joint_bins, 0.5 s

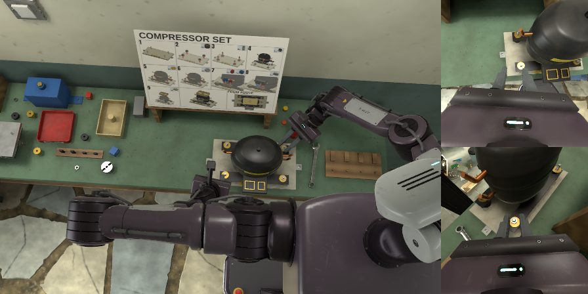R joints 63 -6 -128 30 -34 59 -162, 435 72 59, -49 56 -67, 75 66 1, 21. L joints 21 90 -98 127 25 -29 -113, 292 306 129, 56 -10 -82, -17 -98 1, 32. Torso joints 940. Base. Camera -15 275 1339, 32 2 -95, 5 -100 0

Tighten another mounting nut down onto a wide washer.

128 127 127 127 128 129 128 5 128 128 128 128 128 128 128 75 128 128 128 128
